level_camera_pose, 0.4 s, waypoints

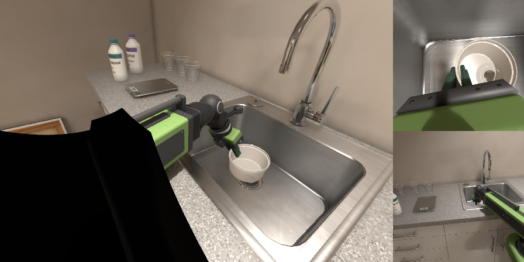R 165 452 532, 45 86 23, 64 -14 -76, 14. Camera 1235, 2 56 83, 100 -3 0
R541613383545586523564486424014

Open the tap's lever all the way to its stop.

R541613383545586523564486424043
